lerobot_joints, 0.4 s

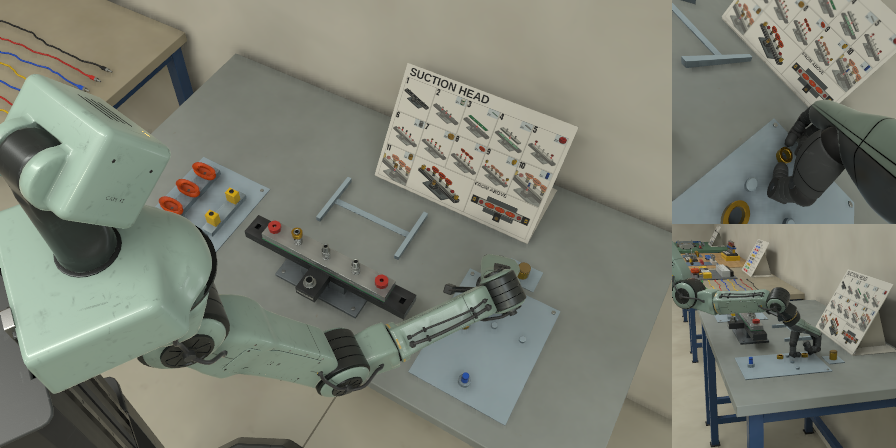R joints 3 26 71 29 -72 -52, 703 73 4, 0 0 -100, 70 72 0, 18, tips 22 30 129, 23 82 130, 8 52 89, -13 48 80. Torso joints 730. Base. Camera 104 -464 1326, 24 54 -81, 89 -45 -4
{"j1.pos": 3.0, "j2.pos": 25.5, "j3.pos": 70.8, "j4.pos": 28.5, "j5.pos": -72.3, "j6.pos": -51.7, "grip.pos": 15, "thumb_x.pos": 22.4, "thumb_y.pos": 30.5, "thumb_z.pos": 128.8, "index_x.pos": 23.0, "index_y.pos": 82.2, "index_z.pos": 130.2, "middle_x.pos": 8.0, "middle_y.pos": 52.1, "middle_z.pos": 89.5, "ring_x.pos": -13.4, "ring_y.pos": 48.5, "ring_z.pos": 79.7, "t1.pos": 730.0, "forward.pos": 0.0, "left.pos": 0.0, "turn_left.pos": 0.0}

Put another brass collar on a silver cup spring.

{"j1.pos": 3.1, "j2.pos": 25.5, "j3.pos": 70.8, "j4.pos": 28.5, "j5.pos": -72.1, "j6.pos": -51.8, "grip.pos": 8, "thumb_x.pos": 22.4, "thumb_y.pos": 34.0, "thumb_z.pos": 128.8, "index_x.pos": 23.4, "index_y.pos": 73.9, "index_z.pos": 130.2, "middle_x.pos": 8.0, "middle_y.pos": 52.1, "middle_z.pos": 89.6, "ring_x.pos": -13.4, "ring_y.pos": 48.5, "ring_z.pos": 79.1, "t1.pos": 730.0, "forward.pos": -0.1, "left.pos": 0.0, "turn_left.pos": 0.0}
